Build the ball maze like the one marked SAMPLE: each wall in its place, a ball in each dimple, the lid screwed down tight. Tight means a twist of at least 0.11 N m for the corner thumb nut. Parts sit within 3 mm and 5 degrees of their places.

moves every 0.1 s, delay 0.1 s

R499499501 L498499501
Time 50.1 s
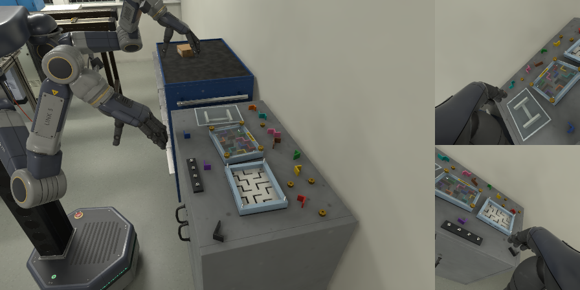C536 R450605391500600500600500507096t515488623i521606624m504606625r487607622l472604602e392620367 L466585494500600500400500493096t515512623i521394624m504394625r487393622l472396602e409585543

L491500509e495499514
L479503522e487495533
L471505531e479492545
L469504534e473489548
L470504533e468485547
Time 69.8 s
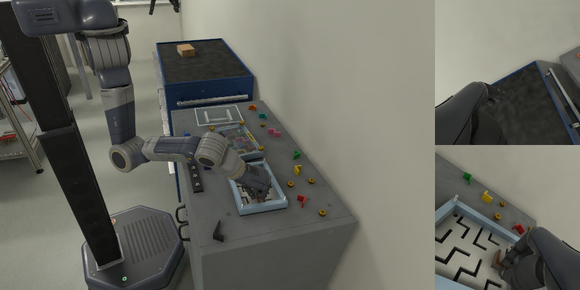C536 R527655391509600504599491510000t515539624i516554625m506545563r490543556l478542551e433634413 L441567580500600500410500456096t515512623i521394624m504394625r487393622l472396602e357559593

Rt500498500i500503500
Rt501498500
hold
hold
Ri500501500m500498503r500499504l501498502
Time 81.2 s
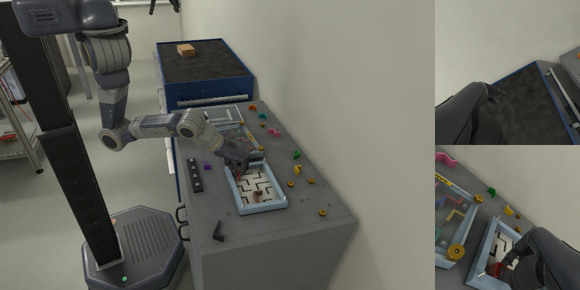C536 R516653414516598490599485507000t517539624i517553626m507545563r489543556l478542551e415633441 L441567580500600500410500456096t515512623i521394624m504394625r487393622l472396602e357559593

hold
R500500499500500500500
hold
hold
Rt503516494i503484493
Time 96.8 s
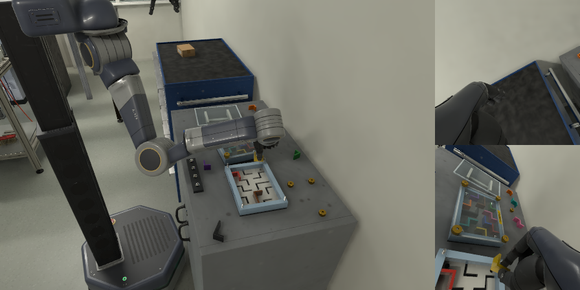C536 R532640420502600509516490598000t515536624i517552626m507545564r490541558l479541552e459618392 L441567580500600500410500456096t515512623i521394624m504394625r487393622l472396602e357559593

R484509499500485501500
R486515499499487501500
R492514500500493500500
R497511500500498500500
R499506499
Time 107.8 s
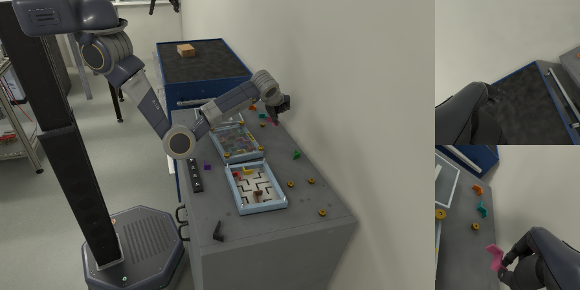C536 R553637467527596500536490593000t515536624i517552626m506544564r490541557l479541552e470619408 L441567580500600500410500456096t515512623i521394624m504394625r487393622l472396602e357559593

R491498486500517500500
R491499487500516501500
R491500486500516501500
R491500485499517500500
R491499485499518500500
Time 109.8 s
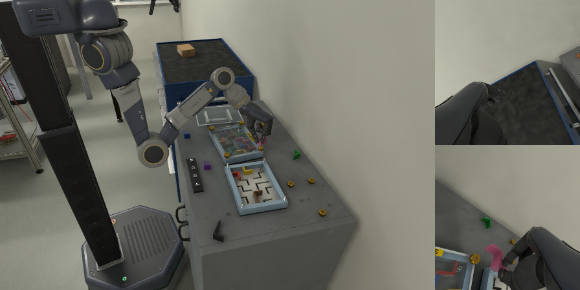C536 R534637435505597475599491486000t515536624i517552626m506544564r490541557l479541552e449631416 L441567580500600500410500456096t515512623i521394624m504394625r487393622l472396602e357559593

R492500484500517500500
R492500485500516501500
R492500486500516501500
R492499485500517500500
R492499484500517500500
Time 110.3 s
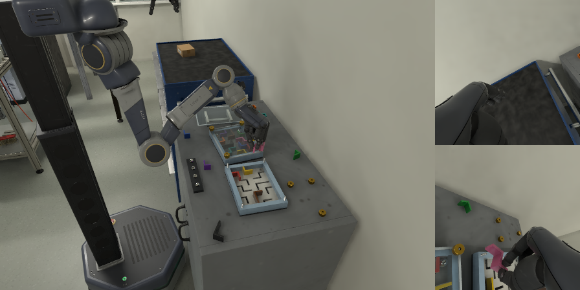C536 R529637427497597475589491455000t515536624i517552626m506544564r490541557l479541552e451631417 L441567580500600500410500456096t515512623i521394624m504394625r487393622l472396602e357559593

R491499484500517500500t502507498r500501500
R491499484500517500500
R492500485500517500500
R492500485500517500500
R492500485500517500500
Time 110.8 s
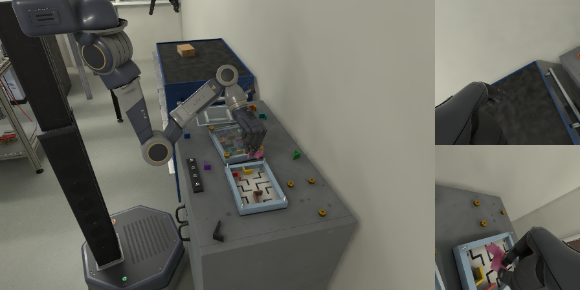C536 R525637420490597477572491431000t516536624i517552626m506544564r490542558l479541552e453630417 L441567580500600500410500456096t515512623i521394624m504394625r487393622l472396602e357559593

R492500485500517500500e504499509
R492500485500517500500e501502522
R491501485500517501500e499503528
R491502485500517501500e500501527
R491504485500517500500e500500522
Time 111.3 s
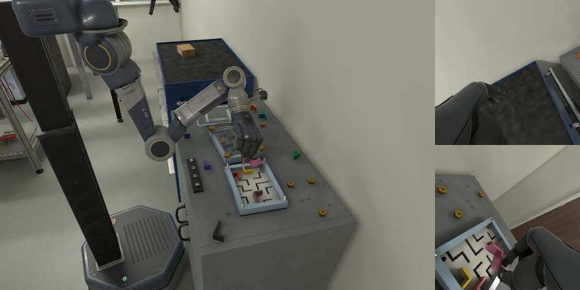C536 R521637412483597482546492412000t516536624i517552626m506544564r490542558l479541552e454631425 L441567580500600500410500456096t515512623i521394624m504394625r487393622l472396602e357559593

R492507484500517500500e501499517
R493512485500515500500e500500509
R494515488500512500500e498501503
R495514492499507500500
R498511497
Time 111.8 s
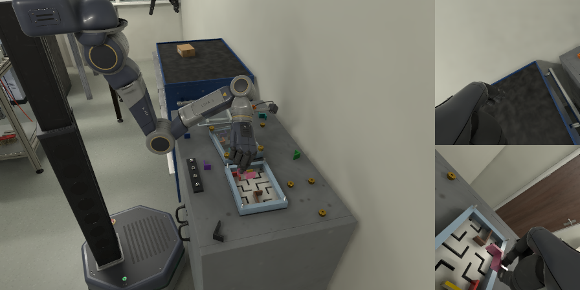C536 R516642405479597488518492402000t516536624i517552626m506544564r490542558l479541552e453631432 L441567580500600500410500456096t515512623i521394624m504394625r487393622l472396602e357559593

R499507499500501500500
hold
hold
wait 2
R499502500499500500500
R498505500498500500500
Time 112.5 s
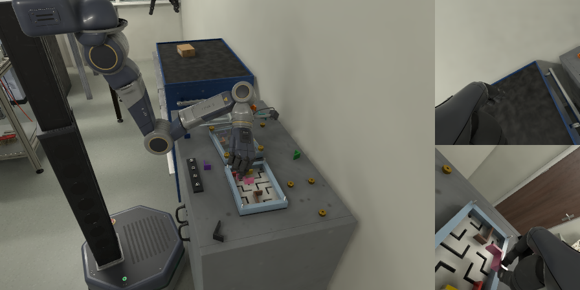C536 R516645404478597488516492402000t516536624i517552626m506544564r490542558l479541552e452631432 L441567580500600500410500456096t515512623i521394624m504394625r487393622l472396602e357559593

R498506500498500500500
R499506500498501499500
R499508500
R498509500499500500500
R498509499
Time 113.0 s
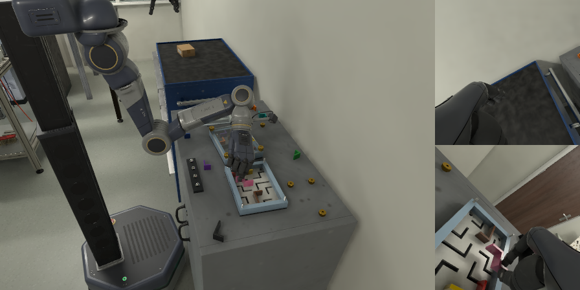C536 R516649405479597485515488402000t516536624i517552626m506544564r490542558l479541552e450632432 L441567580500600500410500456096t515512623i521394624m504394625r487393622l472396602e357559593

R499507499
R499505499
R499504499t501508497i500494498
hold
hold
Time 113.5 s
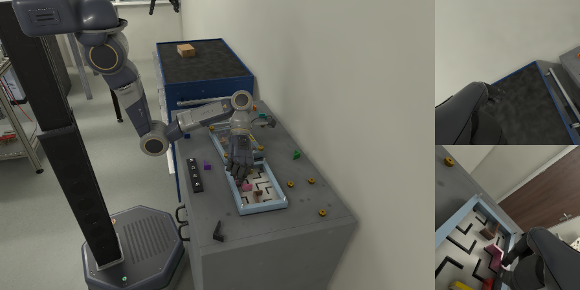C536 R515653405479596484515487402000t516537624i517552626m506544564r490542558l479541552e448632432 L441567580500600500410500456096t515512623i521394624m504394625r487393622l472396602e357559593

hold
R499501499499499501500
hold
R499501499499499501500
hold
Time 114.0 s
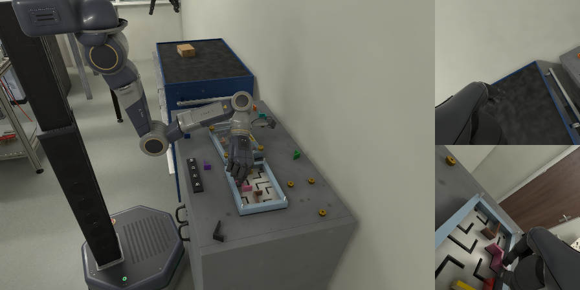C536 R515653404478596483516487402000t516537624i516553626m506544564r490542558l479541552e448632432 L441567580500600500410500456096t515512623i521394624m504394625r487393622l472396602e357559593

R499501499
R499501498
R499501499
R499502499
Rt500506498
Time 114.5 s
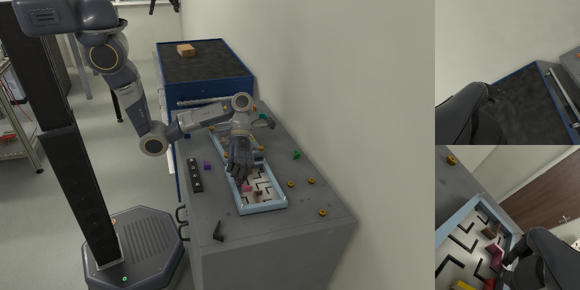C536 R515653404477596482517486402000t516537624i516553626m506544564r490542558l479541552e448633432 L441567580500600500410500456096t515512623i521394624m504394625r487393622l472396602e357559593

hold
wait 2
R499500499
R499500500499497500500
R499500501498494501500
hold
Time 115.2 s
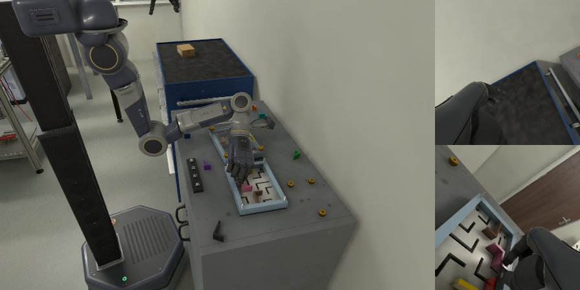C536 R515654404478596481520485403000t515537623i516553626m506544564r490542558l479541552e447633432 L441567580500600500410500456096t515512623i521394624m504394625r487393622l472396602e357559593

R500499500
hold
hold
hold
R499500499
R499501499499500500500
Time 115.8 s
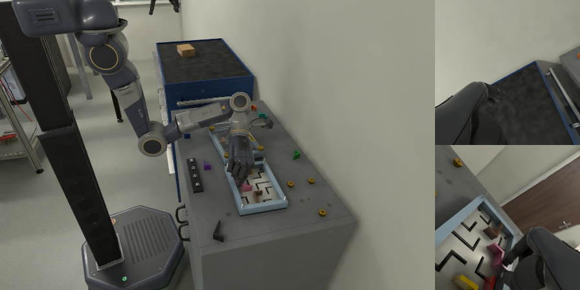C536 R515654405478595479522484404000t515537623i516553626m506544564r490542558l479541552e447633432 L441567580500600500410500456096t515512623i521394624m504394625r487393622l472396602e357559593

hold
hold
Ri501492497
hold
hold
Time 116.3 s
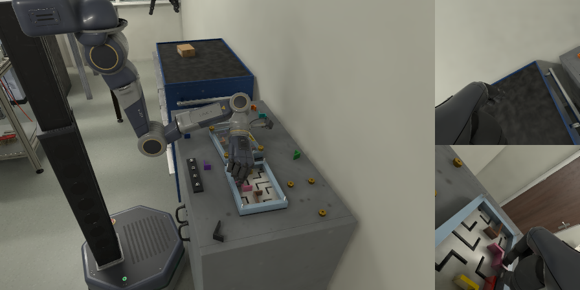C536 R515654405477595478522483404000t515537624i516552626m506544564r490542558l479541552e447633432 L441567580500600500410500456096t515512623i521394624m504394625r487393622l472396602e357559593

R499501499499499499500
R500501499498499499500
hold
R499501500
hold
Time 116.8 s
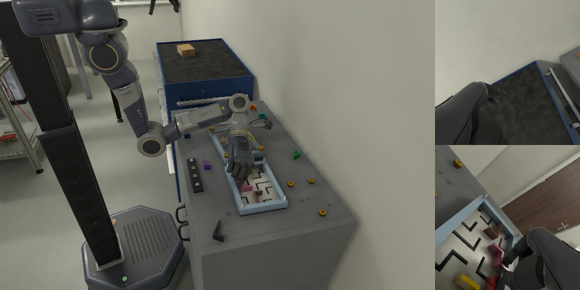C536 R516654405478595477523481404000t515537624i516552626m506544564r490542558l479541552e446633432 L441567580500600500410500456096t515512623i521394624m504394625r487393622l472396602e357559593

R499501499
hold
hold
hold
hold
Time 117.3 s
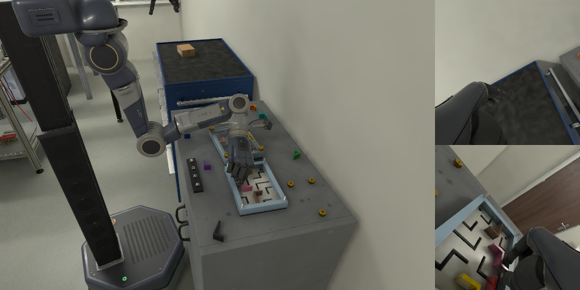C536 R515655405478595477523481404000t515537624i516552626m506544564r490542558l479541552e446633432 L441567580500600500410500456096t515512623i521394624m504394625r487393622l472396602e357559593

R500501499
hold
hold
R499500500
hold
Rt500503499i501496499
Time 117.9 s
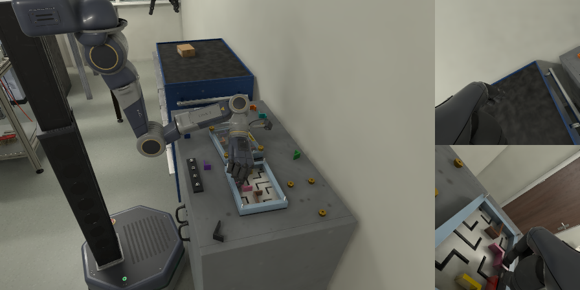C536 R515655405478595477523481404000t515537624i516552626m506544564r490542558l479541552e446633432 L441567580500600500410500456096t515512623i521394624m504394625r487393622l472396602e357559593

Rt500499500i500499500
Rt500498500i500501500
Rt500498500i500502499
hold
hold
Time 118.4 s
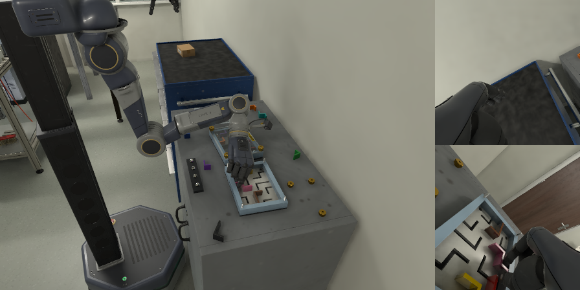C536 R515655405478595477523481404000t515535624i516554626m506544564r490542558l479541552e446633432 L441567580500600500410500456096t515512623i521394624m504394625r487393622l472396602e357559593

hold
Rt500501500i499504500m500500502r500500502l500500502
Rr500500504l500500503
Rt500501501m500499507r500500504l500499503
Rr500500503
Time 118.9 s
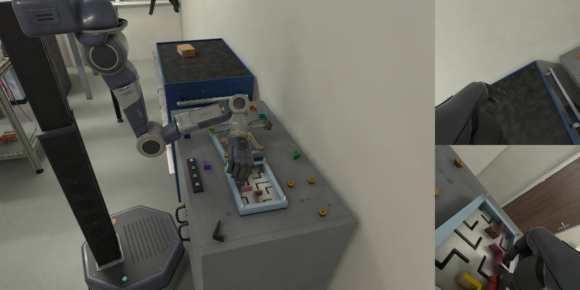C536 R515655405478595477523481404001t515535624i516557625m506544566r490542560l478541554e446633432 L441567580500600500410500456096t515512623i521394624m504394625r487393622l472396602e357559593

R500498499m500501504r500500502l500500502
R499494498m500500502r500500502l500500502
R499489498m500500502
R500485498m500500502r500499501l500500502
R502480500500500499500r500499501
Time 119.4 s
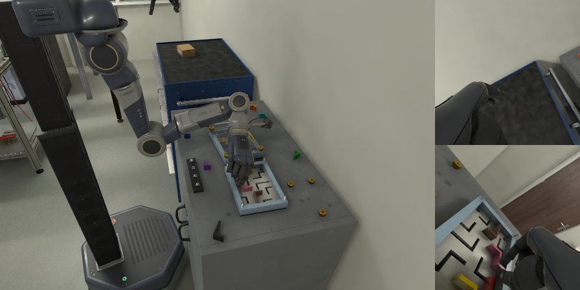C536 R515652405479595477523482404000t515536625i516559625m506543573r490542564l478540557e447633432 L441567580500600500410500456096t515512623i521394624m504394625r487393622l472396602e357559593

R505475503501499498500m500500501
R513476510502497496500t500493500i499507501r500499501l501499501
R524481518503495493500
R532489523504494490500i499505500r500499501
R536496525505493489500
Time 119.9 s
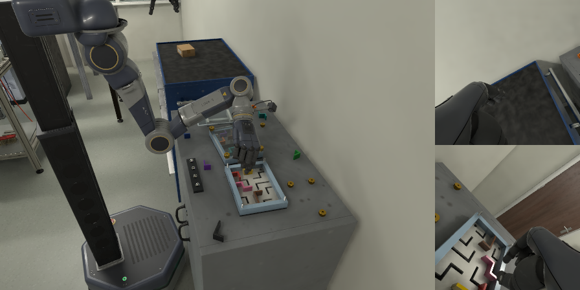C536 R522641409486597478526483405008t515531625i515564626m506544574r490540565l479539559e453631434 L441567580500600500410500456096t515512623i521394624m504394625r487393622l472396602e357559593

R538499526506493489500r500500501
R538499526506493488500i500501500
R538500526506493488500
R539501526506493489500
R539501525507492489500
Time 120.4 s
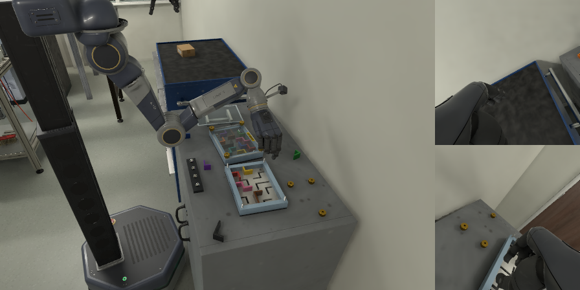C536 R544640424508599488534486407010t515529625i515565625m506544574r490540566l479539559e461627438 L441567580500600500410500456096t515512623i521394624m504394625r487393622l472396602e357559593

R538501525507492489500
R535504524507493489500
R532511522507494490500
R525518517505495492500
R515523510503497495500
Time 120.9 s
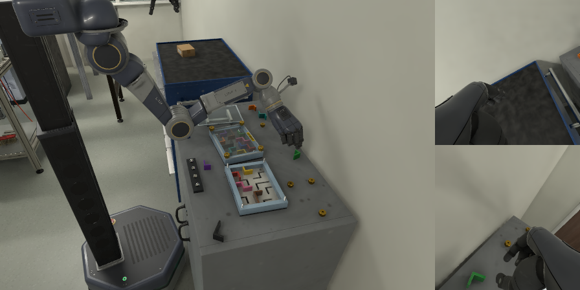C536 R567644440529596503545490411010t515529625i515565625m506544574r490540566l479539559e467623441 L441567580500600500410500456096t515512623i521394624m504394625r487393622l472396602e357559593

R506523504502498497500
R501517500
R499509498
R499503498
R499501499
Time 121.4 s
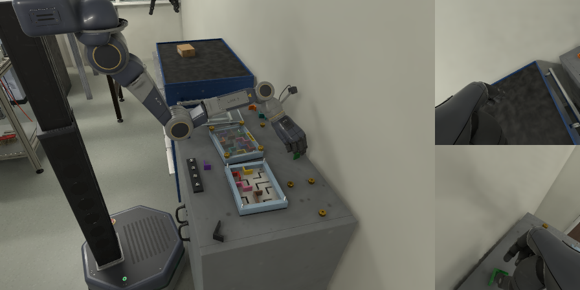C536 R570653442532594506547490412010t515529625i515565625m506544574r490540566l479539559e466624441 L441567580500600500410500456096t515512623i521394624m504394625r487393622l472396602e357559593

hold
hold
R499503499
R498507498500501500500
R497509498
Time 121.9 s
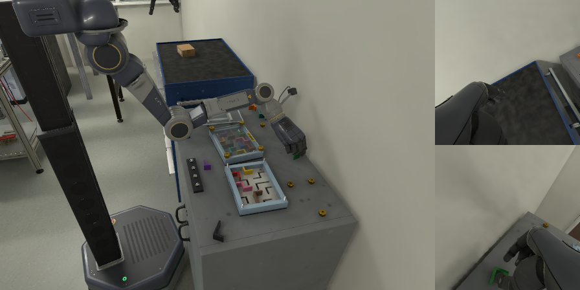C536 R570654442532594506546490412010t515529625i515565625m506544574r490540566l479539559e466624441 L441567580500600500410500456096t515512623i521394624m504394625r487393622l472396602e357559593

R497508499500501500500
R498505499
hold
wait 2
Rt500506500i500495500
hold
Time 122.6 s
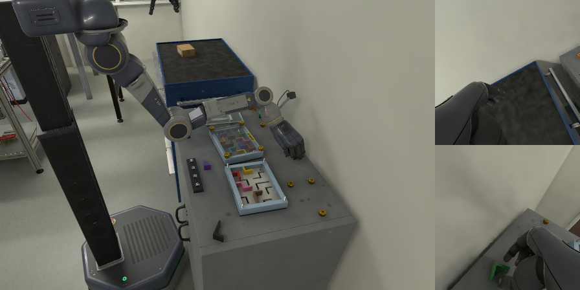C536 R569657442532595505545490411010t515529625i515565625m506544574r490540566l479539559e465624440 L441567580500600500410500456096t515512623i521394624m504394625r487393622l472396602e357559593

Rt500506500i501495500
Rt500505500i501495500
Rt500502499i500498499
Rt501507498i501493498m500500498r500500498l500500499
Rt500501500i500499500m500500501r500500499l500499500
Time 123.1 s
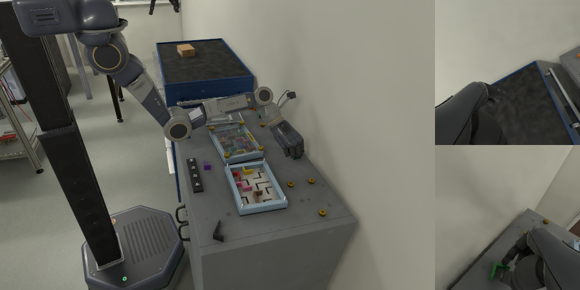C536 R569657442532595505545490411000t515537624i516558625m506543574r490540566l479539559e465624440 L441567580500600500410500456096t515512623i521394624m504394625r487393622l472396602e357559593

Rt500505499i501496499m500500499l500500499
Rt500508497i501492497m500500497r500500497l500500497
Rl501500497
Rm500500497r500500497l501501497
Rm500500497r500500497l501501498
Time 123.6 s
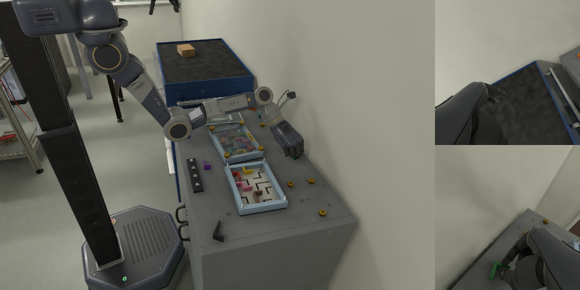C536 R569657442532594505545490411000t515539623i516555624m506544571r490540563l479539557e465624440 L441567580500600500410500456096t515512623i521394624m504394625r487393622l472396602e357559593

Rt501507498m500500497l500501498
Rm500500497r500500497l500500498
hold
Rm500500497r500501497l500501498
hold
R500497499
R500494499m500501498r500501499l500501499
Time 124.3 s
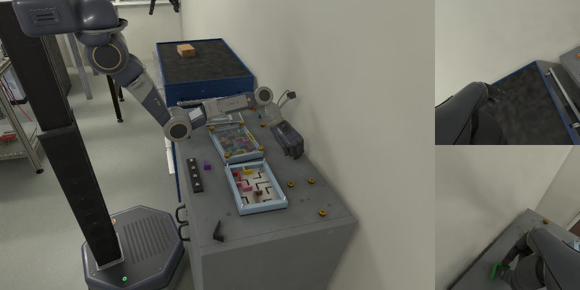C536 R569657442532595505545490411000t515539624i516555624m506544565r490541557l479541552e465624440 L441567580500600500410500456096t515512623i521394624m504394625r487393622l472396602e357559593

R499490499
R498487499
R499488500m500500499r499501499
hold
hold
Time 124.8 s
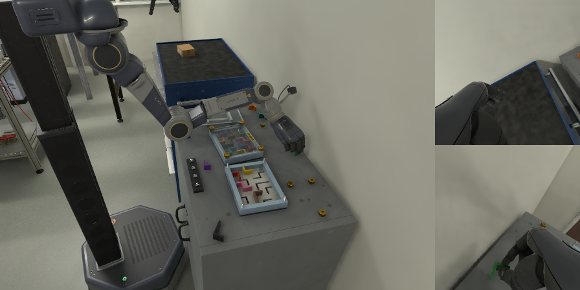C536 R569651442532594506545490411000t515539624i516555624m507545563r490542556l478542551e466624441 L441567580500600500410500456096t515512623i521394624m504394625r487393622l472396602e357559593

hold
hold
R498488496500499500500
R495477493500497500500
R489474487500492500500
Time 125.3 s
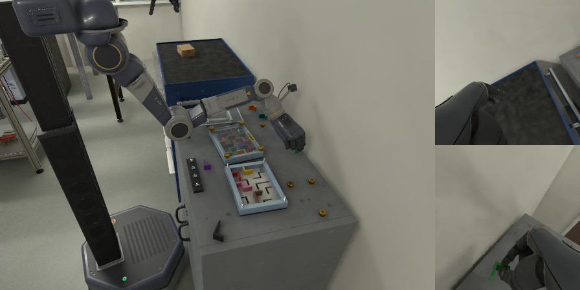C536 R569648441532594506546490412000t515539624i516555624m507545563r490542556l478542551e466624441 L442567580500600500410500456096t515512623i521394624m504394625r487393622l472396602e357559593

R483477481500488500500
R480484476501486500500
R479493474501484501500
R478499473501484501500
R478500473501484500500
